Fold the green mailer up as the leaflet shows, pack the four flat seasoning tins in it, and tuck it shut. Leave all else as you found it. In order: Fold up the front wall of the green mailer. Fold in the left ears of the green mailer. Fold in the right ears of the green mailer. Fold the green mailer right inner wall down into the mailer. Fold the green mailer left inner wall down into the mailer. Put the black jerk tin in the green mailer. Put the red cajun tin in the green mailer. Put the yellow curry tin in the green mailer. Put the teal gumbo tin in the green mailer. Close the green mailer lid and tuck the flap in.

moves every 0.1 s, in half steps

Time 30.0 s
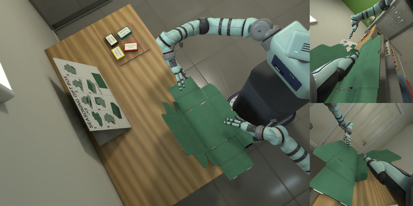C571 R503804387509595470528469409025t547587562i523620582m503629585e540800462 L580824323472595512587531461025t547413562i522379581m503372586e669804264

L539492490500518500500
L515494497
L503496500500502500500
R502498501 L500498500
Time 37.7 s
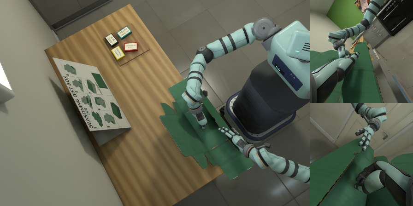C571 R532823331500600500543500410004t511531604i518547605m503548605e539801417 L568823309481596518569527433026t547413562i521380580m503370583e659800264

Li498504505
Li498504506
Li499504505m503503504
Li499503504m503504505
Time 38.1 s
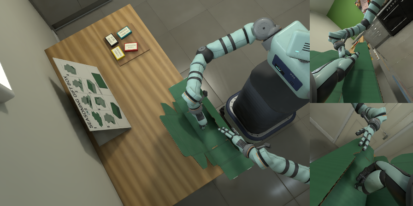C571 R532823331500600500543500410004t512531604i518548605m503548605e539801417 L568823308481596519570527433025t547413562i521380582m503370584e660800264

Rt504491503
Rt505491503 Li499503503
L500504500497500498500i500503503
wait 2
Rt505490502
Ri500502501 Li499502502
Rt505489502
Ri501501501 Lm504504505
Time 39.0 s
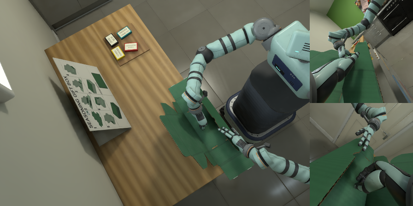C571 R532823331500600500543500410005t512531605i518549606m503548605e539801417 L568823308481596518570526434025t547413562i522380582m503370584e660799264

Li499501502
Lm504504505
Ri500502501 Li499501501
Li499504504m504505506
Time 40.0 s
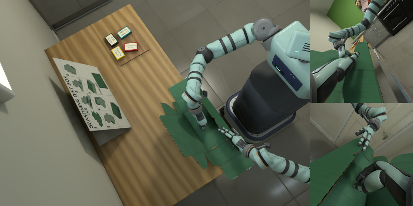C571 R532823331500600500543500410005t513531605i518548605m503548605e539801417 L568823308481596518570526434023t547413562i523381583m503373586e660799264

Li499499497m504506505
Li499499497m504505505
Li499499497m504504504
Li498500496m504503504
Li498499496
Ri500501500 Li498501498
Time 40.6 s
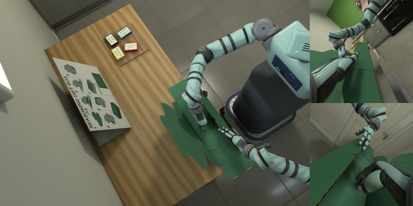C571 R532823331500600500543500410005t513531605i518548605m503548605e539801417 L568823308481596518570526434024t547413562i523380581m504372585e660799264

Rt504491501 Li498500497
Li498500498m504505506
hold
Ri500500501 Li498500500
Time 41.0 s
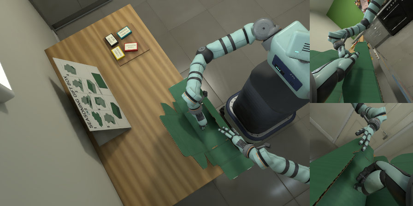C571 R532823331500600500543500410005t513529604i518548605m503547605e539801417 L568823308481597518570526434025t547413562i523379577m504372587e660799264

Li498500502m504503504
Rt505493503 Lm504503503
hold
Rt505495502 Li497501502
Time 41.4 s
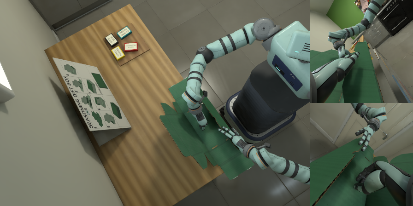C571 R532823331500600499543499410005t513530605i518548606m503548605e539801417 L568823308481596518570526433025t547413562i523378578m504372587e660799264

Ri500502500 Li497501503m504503503
R498526506
Li496501503
Rt505494502 Lm504502502
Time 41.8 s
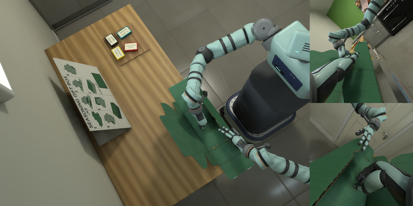C571 R532823331500600500543500410005t513530604i518548605m503548605e539801417 L568823308481596518570526433025t547413562i523378579m504372587e660799264

hold
Li496504505
Rt505494502i500500501 Lm505502502
Li495504505
Lm505501502
Li495504505
Ri501501500
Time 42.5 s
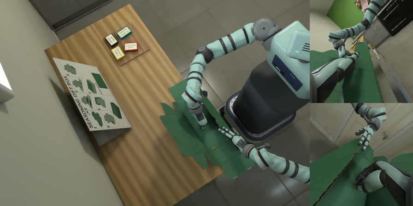C571 R532823331500600500543500410005t513530605i518548606m503548605e539801417 L568823308481596518570527434026t547413562i523378580m503370585e660799264

Li495504505m505502502
Li495506506m505503503
Li495506506
Rt504494501i500500499 Lm506503503
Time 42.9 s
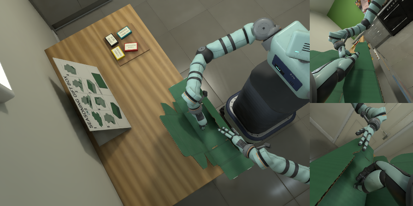C571 R532823331500600500543500410004t513531605i518548606m503548605e539801417 L568823308481596519570527434025t547413562i523380582m502371586e660799264

Li495503503m507502502
Li495502502m507502502
Lm507501501
Ri499499500
Li496503502m508501500
Li496503502m508502500
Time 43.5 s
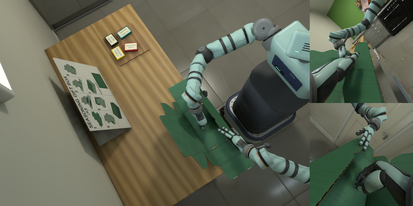C571 R532823331500600500543500410004t513531604i518548605m503548605e539801417 L568823308481596518570527434025t547413562i522380581m502371585e660799264

Lm508502501
Ri500499501 Li496504503m508502500
Li496503503m508503501
Lm509502500
Rt505495502 Lm509502500
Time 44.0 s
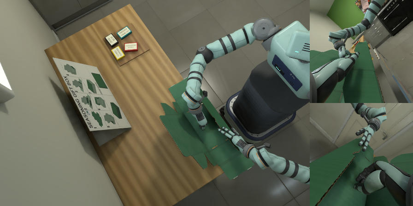C571 R532823331500600499543499410005t512530604i517546606m503548605e539801417 L568823308481596518570527434025t547413562i522380581m503370585e660799264

Rt505496502i500501500 Li496503504m509501498
hold
Lm508500497
Rt505495501 L511496509500500500500m506499496
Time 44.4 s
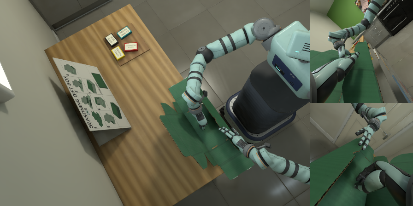C571 R532823331500600500543500410004t513531605i518548606m503548605e539801417 L569823308481596519570527434026t547413562i522379580m506370583e660799264

L528482519503500502500m505501500
L539480528505502507500i496504505m504502501
L544490532507502508500m504502502
L545502530508500506500m503501502
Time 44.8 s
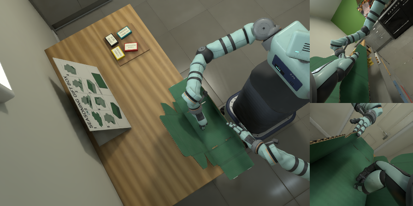C571 R532823331500600500543500410004t513531604i517547605m503548605e539801417 L577820314475594523568534435024t547413562i521381584m509371582e668799263

Ri501501500 L545510530508500506500m503501502
L549512518508502506500i498502502m502502503
L557508499508506506500i499500500m501502504
L559494470506510505500i500499499m500502503
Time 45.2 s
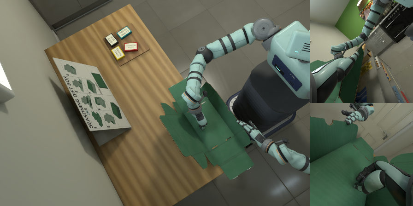C571 R532823331500600500543500410004t513531604i518548605m503548605e539801417 L587822317471591528565540436023t547413562i519383586m510371584e681799264

L554474441503514502500i501498498m499502503
L532458424503518502500i502498497m495501502
L506448418508522503500i503498497m494500500
Ri499500500 L493456438508516503500m495499499
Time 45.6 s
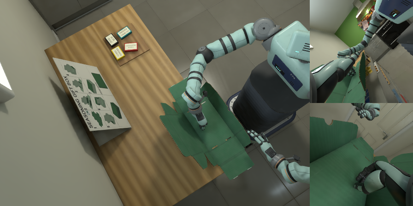C571 R532823331500600500543500410004t513531604i518548605m503548605e539801417 L595814301472589535555545430024t547413562i521381583m506372586e689797265

L494478472503508502500
Lm499499500
Li500499500
hold
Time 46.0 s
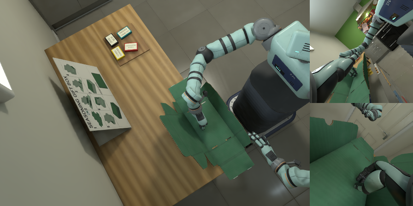C571 R532823331500600500543500410004t513531604i517548605m503548605e539801417 L594811298472588538552547429025t547413562i523379581m504371586e687797264

Rt505496502
Ri500501501 L496500502i500500499
L493500502i500501500
L492502501
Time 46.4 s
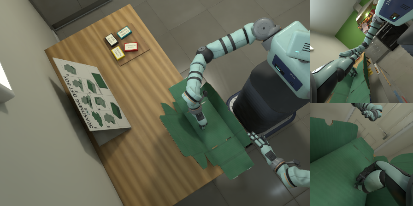C571 R532823331500600500543500410003t513531605i517547606m503548605e539801417 L594811298472588538552547429024t547413562i522381583m504371586e687797264

Li500501500
Li500501500
Rt504495501i501501500 Li500501500
Li500497496
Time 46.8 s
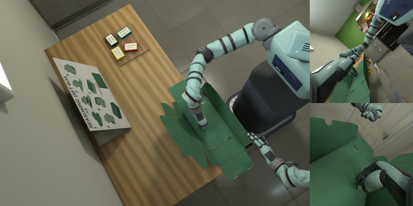C571 R532823331500600500543500410004t513531605i518547605m503548605e539801417 L593812298472588538552547429023t547413562i522384587m504371586e686797264

L505508517498494499500
Rt504495501i500501500 L519530550497482495500
L525546575495476493500
L515550581495476496500i501497496
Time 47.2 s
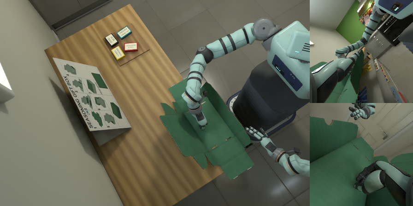C571 R532823331500600500543500410004t513531604i518548605m503548605e539801417 L597819309471590531563543435024t547413562i522382585m504371586e693796266

L496548573497478498500
Ri500502501 L471542559498480499500
L455530544500484500500
L451516533500488500500
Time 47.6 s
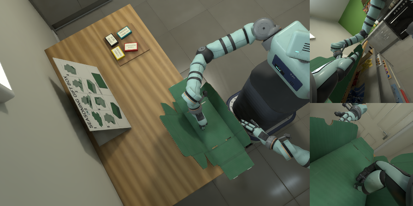C571 R532823331500600500543500410004t513531604i518547605m503548605e539801417 L591828321468591526572541444024t547413562i523382585m504371586e687797264

L450500514
Rt504496502 L452482490495504496500
L453472473493512492500m500499499
L450474466492516491500
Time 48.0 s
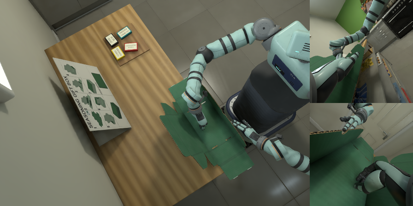C571 R532823331500600500543500410004t513531604i518548605m503548605e539801417 L581825318473593524570536439024t547413562i523382585m506372587e675799263

L449484465490512490500m498499498
L449498465489504489500m496499498
Rt503495501 L457504471490500490500i500501500m496498497
L477502487i500498497m495499499
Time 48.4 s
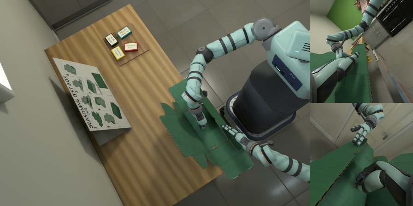C571 R532823331500600500543500410003t513532604i518548605m503548605e539801417 L572824311480596519569527433024t547413562i522382585m507370584e663798263

Rt503494501 Li500497496
L498500499m494502502
Ri501503501 Lm494502502
L497500500m493502502
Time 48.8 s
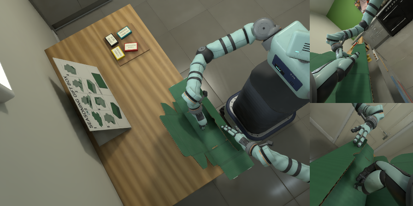C571 R532823331500600500543500410004t513531604i518547605m503548605e539801417 L572824311480596518569527433024t547413562i522382584m506370584e663798263

Lm493502502
Li500501500
Rt503496502 Li500498497m493503503
hold
Lm493503503
Lm493503503
Lm493503503
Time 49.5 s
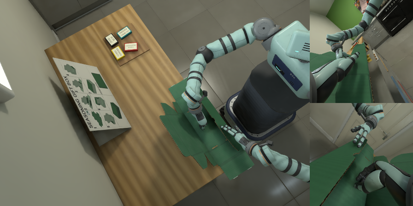C571 R532823331500600500543500409003t513532604i518548605m503548605e539801417 L572824311480596518569527433024t547413562i522382585m504371585e662798263

hold
Rt502494501 L506498505503498500500m493503504
L525494517506496505500
L539496528511494509500m496503503
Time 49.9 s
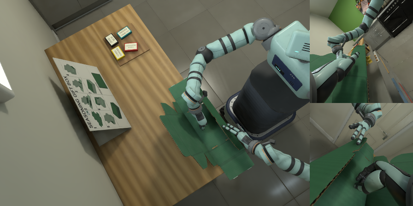C571 R532823331500600500543500410004t513531604i518547605m503548605e539801417 L575823314477595521569531435024t547413562i522382585m499371586e665798263

Ri500503501 L544504535511492509500m497502502
Rt502495502 L545512533508490509500m498502502
L546516529508488509500m499500500
L548508510508494506500i500501500m500500499
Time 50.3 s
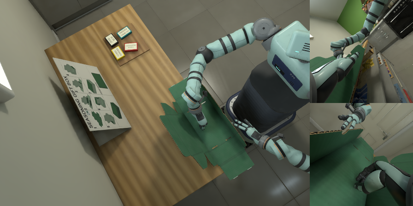C571 R532823331500600500543500410004t513531604i518548605m503548605e539801417 L585826320468591525571541442022t547413562i522382585m497374590e678799263

L553486475504508501500i500498497m505498497
L548466446503518500500m506497497
L536454434503524502500
L519450431505526504500
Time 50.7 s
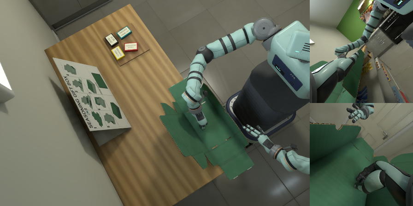C571 R532823331500600500543500410003t513531604i518548605m503548605e539801417 L594819310470590530564543436023t547413562i522382585m503373588e691793265

L499446428505526504500m501497496
Rt502494501 L490456441505520504500e468520495
L492476471
R499526504500500500500 Lm500499498
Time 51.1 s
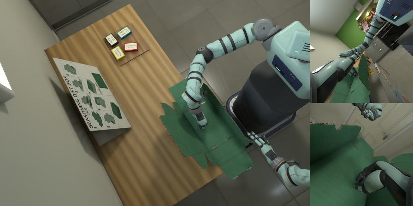C571 R532823331500600500543500410004t513531604i518547605m503548605e539801417 L594811299472588537553547429023t547413562i522382585m504372588e688795264

Rt501494502i500504501 L497498500500502500500m500498497
hold
Rt501495502
Ri500504501 L502510517500494497500
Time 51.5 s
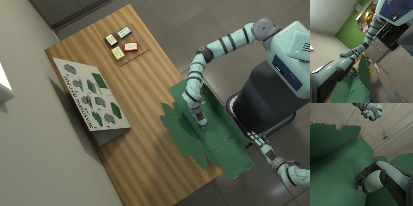C571 R532823331500600500543500410004t513531604i518548605m503548605e539801417 L594811299472589537553547429023t547413562i522382585m504373588e687795264

Ri500504501 L506536551497482495500
L503550574494474495500
Rt502494502 L491550577494474495500
L474544569497476498500
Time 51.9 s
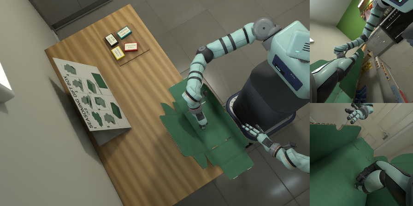C571 R532823331499600500543500410003t512532604i517548605m503548605e539801417 L594821312470591529566542437023t547413562i522382585m504373588e690794265

Ri501504501 L457538561500480500500
L446522539498488499500
L443498504495502496500
Rt502493501 L443484478492510491500
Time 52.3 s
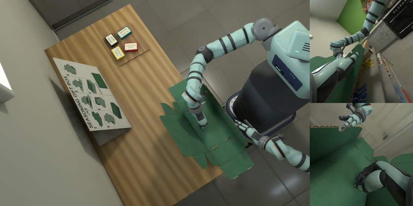C571 R532823331499600500543500410003t513532604i518549605m503548605e539801417 L583825319471593525571538440023t547413562i522382585m505373589e678798263

L445484467489512489500m499498497
Rt502492502i500503501 L444496464489508489500
L448516466489504489500m497497496
L460522473492500491500
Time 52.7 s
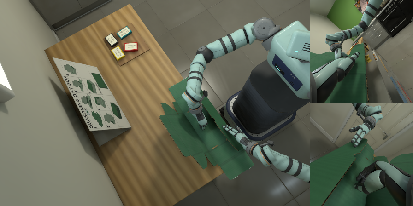C571 R532823331499600500543500410004t512531604i518548605m503548605e539801417 L572826311480596519569527433023t547413562i522382585m510372587e664798263

Rt502493502 L478514485m495497495
Lm490500500
Ri501503501 Lm487499498
Lm487499497
